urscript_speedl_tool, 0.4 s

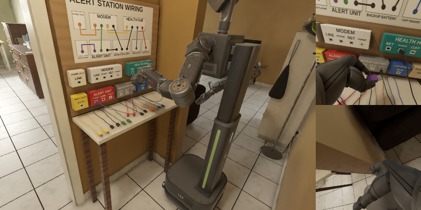R 407 568 1303, -61 33 -72, -38 68 63, 81, tips 13 -10 103, 18 89 104, 3 89 105, -11 90 102, -24 88 86. L -97 350 1041, 24 68 70, 95 -1 -31, 4, tips 12 -27 104, 13 -49 106, 5 -38 53, -9 -35 47, -18 -35 42. Base. Camera 1386, 3 44 90, 100 -7 0

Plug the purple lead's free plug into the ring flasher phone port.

speedl(in_tool([0.001, 0.000, 0.001, 0.00, 0.00, 0.00]), a=5) # right
rq_move(0) # right
set_thumb([0.000, 0.000, 0.000]) # right
set_index([0.000, 0.000, 0.000]) # right
set_middle([0.000, 0.000, 0.000]) # right
set_ring([0.000, 0.000, 0.000]) # right
set_little([0.000, 0.000, 0.000]) # right
speedl(in_tool([-0.095, -0.173, -0.198, 0.64, -0.06, -0.33]), a=5) # left
rq_move(255) # left
set_thumb([0.000, 0.000, 0.000]) # left
set_index([0.000, 0.000, 0.000]) # left
set_middle([0.000, 0.000, 0.000]) # left
set_ring([0.000, 0.000, 0.000]) # left
set_little([0.000, 0.000, 0.000]) # left
set_base([0.000, 0.000, 0.000])
